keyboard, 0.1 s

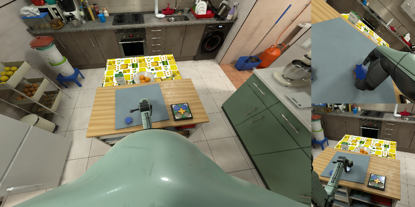R -106 812 474, -1 100 2, -11 -2 99, 43, tips 19 13 148, 19 98 150, 8 53 90, -13 48 80. Camera 847, 0 84 54, 100 0 0

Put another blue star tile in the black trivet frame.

> x12 thumb 0 4 0 index 0 -3 0
